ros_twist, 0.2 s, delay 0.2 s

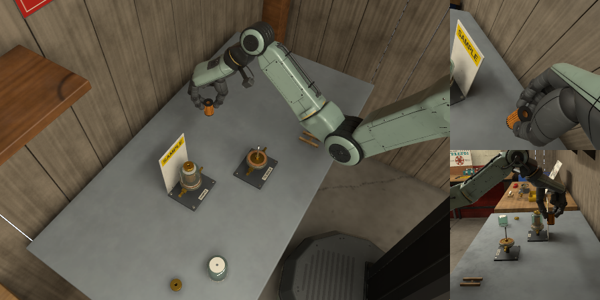R 655 -177 187, 1 0 -100, 99 16 1, 21, tips 20 36 148, 31 77 150, 8 76 150, -13 52 67. Camera 414 503 974, 16 -55 -82, -96 -27 0

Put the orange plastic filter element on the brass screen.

twist: {linear: {x: -0.161, y: 0.049, z: 0.017}, angular: {x: 0.02, y: 0.00, z: -0.43}}
gripper: {position: 0.007}
thumb: {thumb_x: 0.000, thumb_y: 0.000, thumb_z: 0.000}
index: {index_x: 0.000, index_y: 0.000, index_z: 0.000}
middle: {middle_x: 0.000, middle_y: 0.000, middle_z: 0.000}
ring: {ring_x: 0.000, ring_y: 0.000, ring_z: 0.000}
